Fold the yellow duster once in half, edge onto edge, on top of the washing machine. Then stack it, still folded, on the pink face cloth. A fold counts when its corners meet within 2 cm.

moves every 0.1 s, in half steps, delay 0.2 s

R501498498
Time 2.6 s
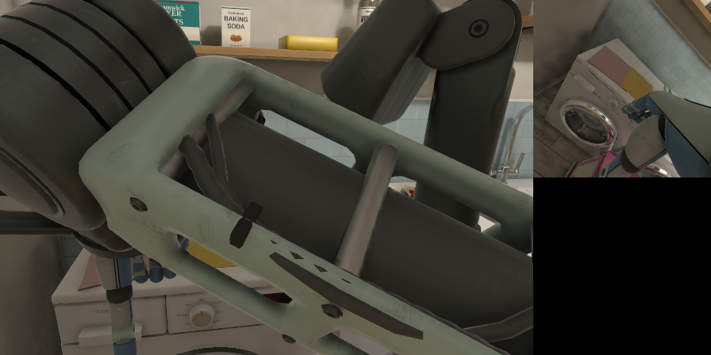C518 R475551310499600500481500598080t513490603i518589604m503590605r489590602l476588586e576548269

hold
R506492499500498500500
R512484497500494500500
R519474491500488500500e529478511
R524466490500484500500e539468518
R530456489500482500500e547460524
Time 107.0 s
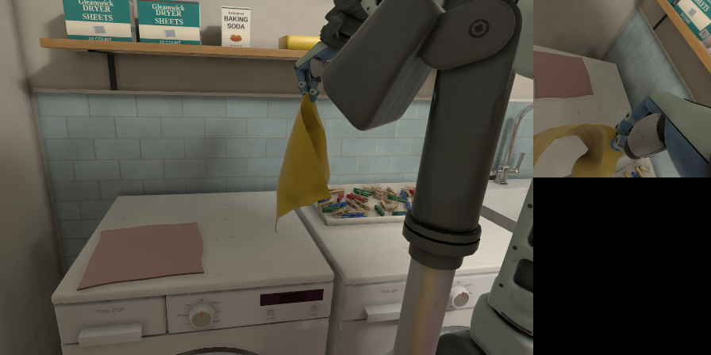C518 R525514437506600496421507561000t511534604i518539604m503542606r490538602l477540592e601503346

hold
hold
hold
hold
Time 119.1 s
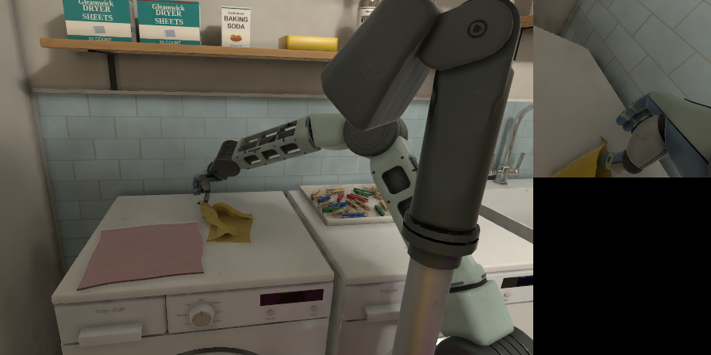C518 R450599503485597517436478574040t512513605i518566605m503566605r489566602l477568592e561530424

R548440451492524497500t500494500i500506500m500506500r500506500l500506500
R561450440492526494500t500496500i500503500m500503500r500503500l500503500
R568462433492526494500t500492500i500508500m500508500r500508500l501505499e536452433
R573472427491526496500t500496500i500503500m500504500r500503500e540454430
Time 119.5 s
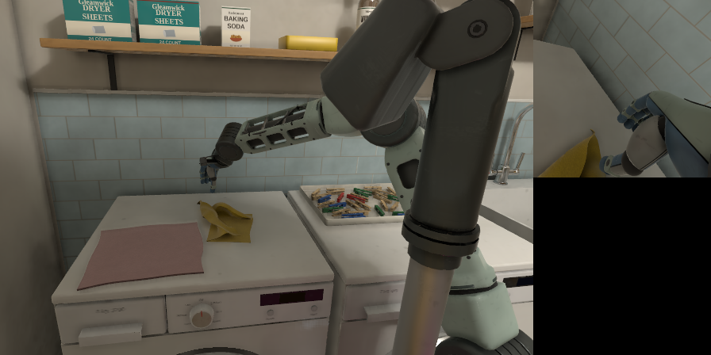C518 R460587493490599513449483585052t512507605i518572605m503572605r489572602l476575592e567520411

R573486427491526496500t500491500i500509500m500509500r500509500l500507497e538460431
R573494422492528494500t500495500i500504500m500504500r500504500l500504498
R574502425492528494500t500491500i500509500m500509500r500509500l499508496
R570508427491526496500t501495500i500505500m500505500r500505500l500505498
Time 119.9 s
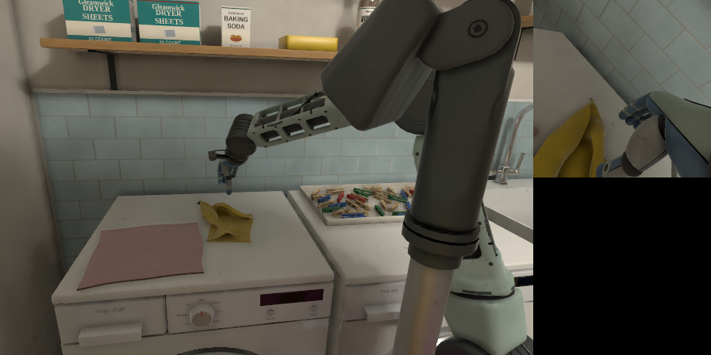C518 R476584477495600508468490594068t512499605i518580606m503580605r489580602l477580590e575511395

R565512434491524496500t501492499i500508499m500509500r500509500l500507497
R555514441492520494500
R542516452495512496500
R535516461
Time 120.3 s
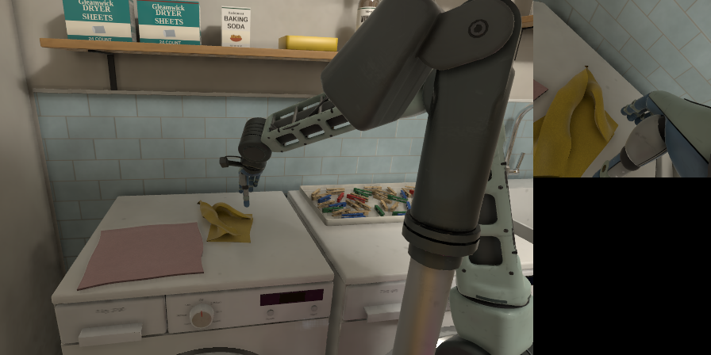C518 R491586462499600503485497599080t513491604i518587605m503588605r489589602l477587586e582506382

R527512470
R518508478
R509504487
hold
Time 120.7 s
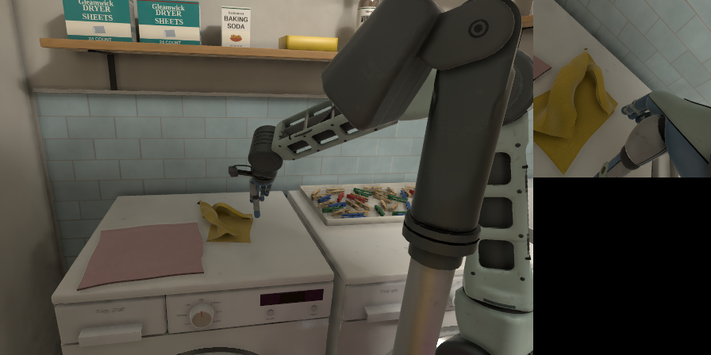C518 R497590456499600502487498599080t513489603i518587605m503590605r489590602l477587586e585504376

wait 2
R495506504500502500500
R489516509500504500500
R483524513500506500500
R481528513500506500500
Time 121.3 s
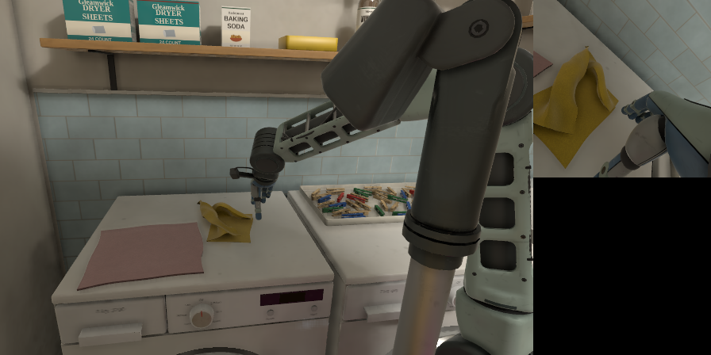C518 R496591456499600502488498599080t513489603i518588605m503590605r489590602l477587586e584505378

R481536513500506500500
R481542513500506500500
R485540511
R490536507500502500500
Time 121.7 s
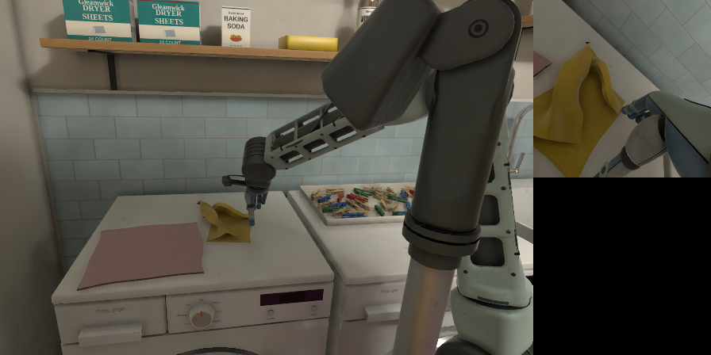C518 R492599459500600501492499600080t513489603i518588605m503590605r489590602l477587586e578508386

R495532504
R497526500
R500518500
R501510498
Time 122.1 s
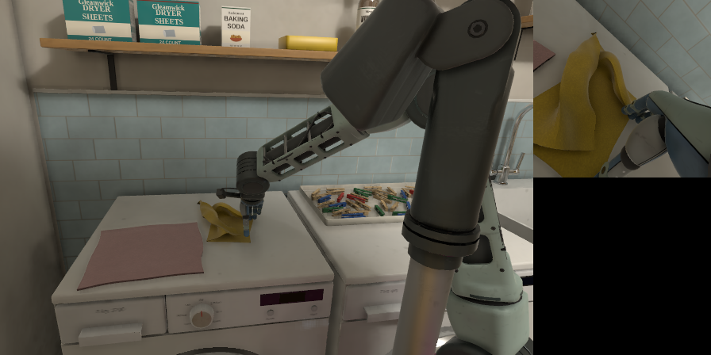C518 R490608461500600501494499600080t513489603i518588605m503590605r489590602l477587586e574509390

R505504496
R514504495500498500500
R522504494t499500500
R530502489500498500500m499498500
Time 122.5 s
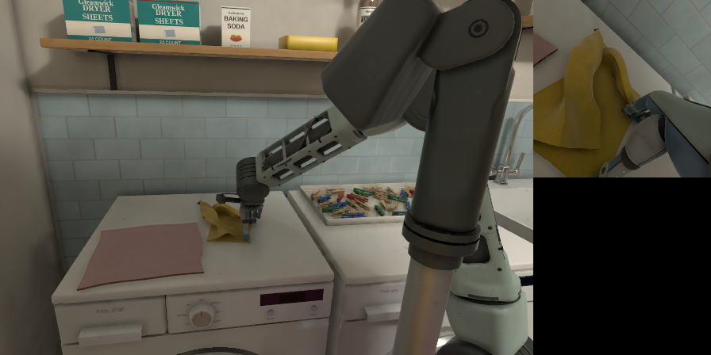C518 R490609461500600502493498600080t513489603i518588605m504591605r489590602l477587586e574509390

R537502487500496500500
R542504486500496500500t499501500
R549504484500496500500m500498501
R556502481498496499500
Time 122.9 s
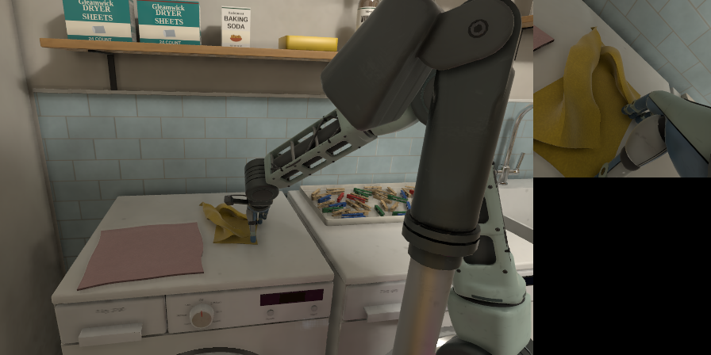C518 R496609459500600502491498600080t513488603i518588605m503590605r489590602l477587586e579507385

R557502479498496499500t498502500
R557504479500496500500t498502500
R558504481500496500500m499497501
R558502481498496499500t499500499
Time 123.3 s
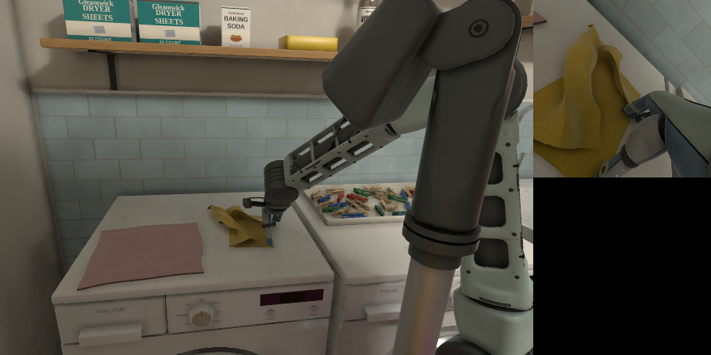C518 R508609455499600502488498599080t513489603i518588605m504591605r489590602l477587586e586504376

R553502481498496499500t499498499
R546504484500496500500t499496498m499496501
R538504485t501499501
R531502488498498499500
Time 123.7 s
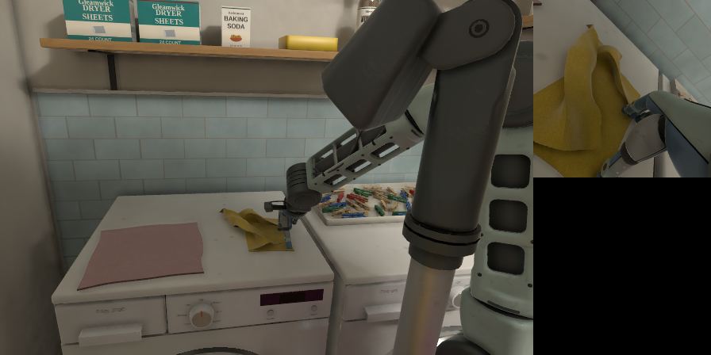C518 R519609452499600502484498599080t511489602i518588605m504591605r489590602l477587586e592503368

R524502490t501502502
R517502493498498499500
R510496497t500502500
R504486498t500502500
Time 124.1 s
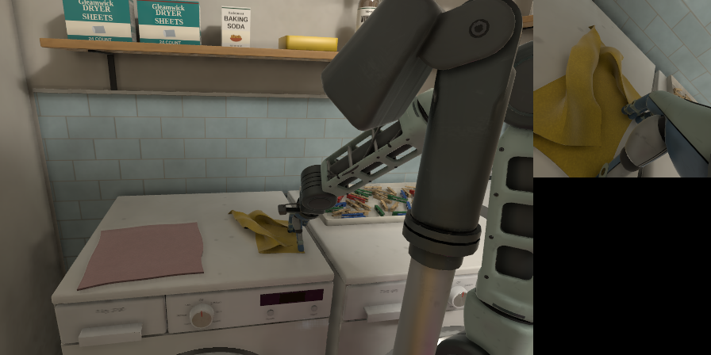C518 R525609450500600503483497598080t513488603i518588605m503590605r489590602l477587586e594502363

R501468498
R501452498t500503502i500498501m500498500r500496500l500498501
R501442498
R500438497t500502501
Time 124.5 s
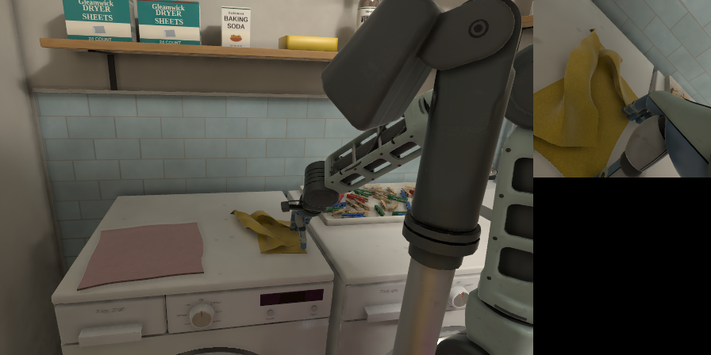C518 R526604449500600502482498598080t513491603i518588605m503587606r489590602l477587586e596502360

R500460497
hold
hold
hold
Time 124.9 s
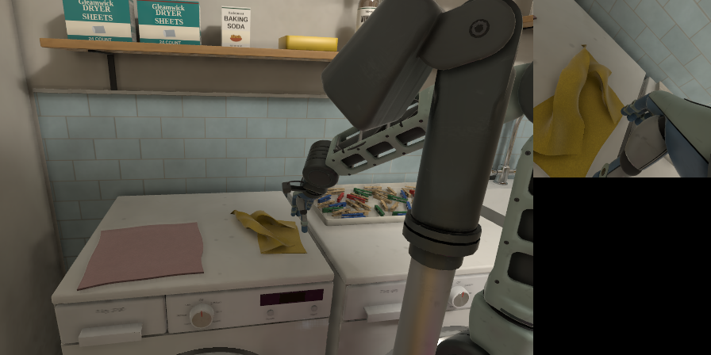C518 R526594449500600502482498598080t513493604i518586605m503585606r489586602l477583588e599502356

hold
hold
hold
R500498500
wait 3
R499498509502500501500t500504501m500501499r500498500l499501500
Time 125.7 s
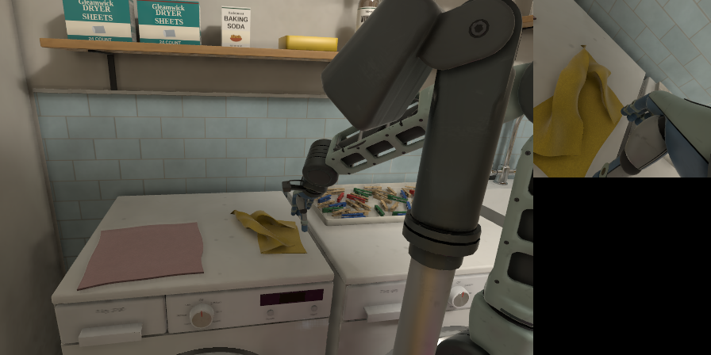C518 R525594449500600502482498598080t513493604i518586605m503585606r489586602l477583588e599502356

R498496523504502501500t500513502i500495501m500498500r500496500l499499500
R496496536506504502500t500504501i500497501m501500500
R494498545507504500500t500516501i500493501m501496500r500497500l500498501
R493500554507504500500t500497499i500500499m500497500r500498500l500498501
R492502563509504501500t500498499i500499499m500496500r500496500l500496502
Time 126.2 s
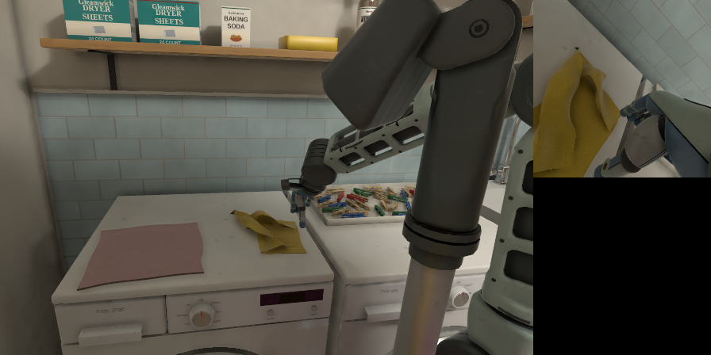C518 R525594456499600505484495599070t513500606i518583606m503585606r489583602l476582588e596502361

R494506567509504501500t500496499i500500499m500495500r500496500
R492508569509504501500t500500499i500497500r500496500l500496502
R492510563509504501500t500502500i500496500m500495500r500496500
R493510554509504501500t500503500i500496500m500495500r500496500l501497501
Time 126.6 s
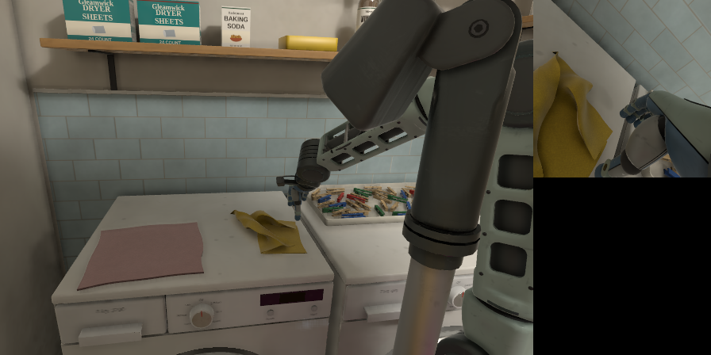C518 R523596472499599512488488599065t513502605i518579606m504579605r489578602l476578590e591503372

R495510548509504501500t500503500i500496500
R496508536t500504500i500498500m500499500l500499500
R496506526t501520498i500490500m500495499
R499504519t500504500i500498500m500498500
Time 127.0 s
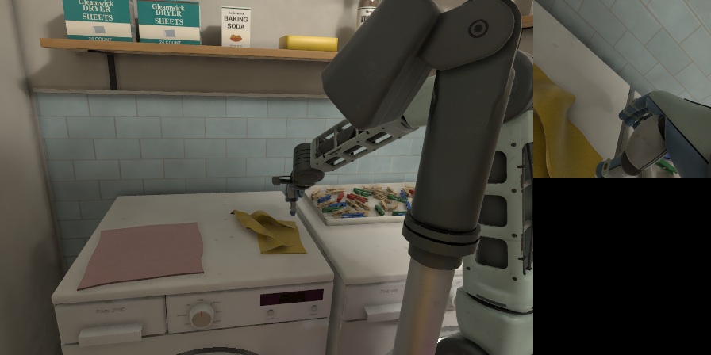C518 R522598483499599517490483598057t513504605i517575606m504574605r489574602l477575591e587505381

Rt500496500i500501500m499500500l500499500
Rm500502500
Rl501499501
hold
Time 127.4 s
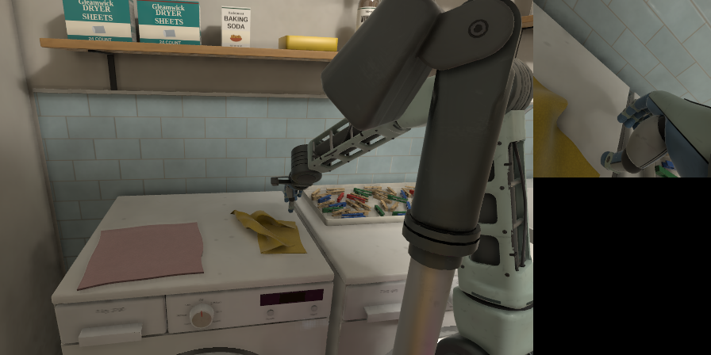C518 R521599486499599517490483598051t513509605i518573606m503572605r489574602l477575591e587506383

hold
Rl500501500
R500502500
R500510500
